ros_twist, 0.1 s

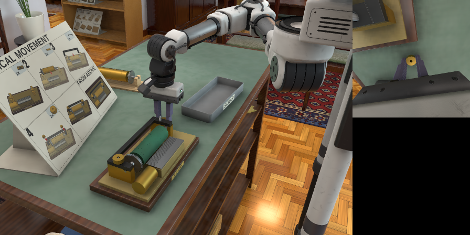R 591 18 860, 0 0 -100, 100 7 0, 24. Base. Camera 172 767 1391, 38 -76 -52, -89 -45 0

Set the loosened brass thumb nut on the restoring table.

twist: {linear: {x: -0.003, y: 0.000, z: -0.004}, angular: {x: 0.00, y: 0.00, z: 0.00}}
gripper: {position: 0.000}
cmd_vel: {linear: {x: 0.000, y: 0.000}, angular: {z: 0.00}}
